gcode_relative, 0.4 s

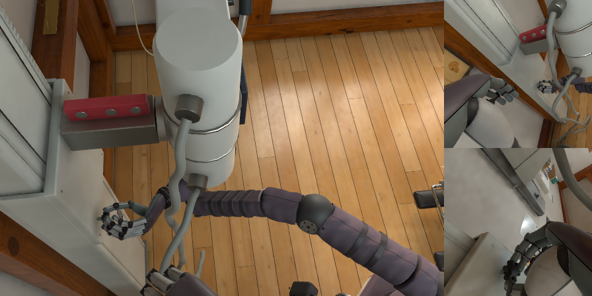R 823 167 1044, 70 64 31, -70 71 10, 22, tips 14 24 139, 21 65 140, 4 57 140, -12 58 136, -27 60 121. L 440 216 1462, 0 0 -100, -100 0 0, 114, tips 15 24 137, 21 -109 141, 4 -109 140, -13 -110 136, -28 -111 118. Camera 377 258 2114, 28 -36 -89, -78 -63 1

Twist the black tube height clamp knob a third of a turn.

T1 G91 G1 X-0.7 Y-0.4 Z0.6 A7.8 B15.0 C2.7 S4.3
T1 M100 (thumb) 0.3 4.8 -0.9
T1 M100 (index) 0.1 -2.8 -0.5
T1 M100 (middle) -0.5 -4.2 -0.3
T1 M100 (ring) 0.0 -3.9 0.0
T1 M100 (little) 0.0 -3.3 0.0
T2 G91 G1 X0.2 Y-0.3 Z0.0
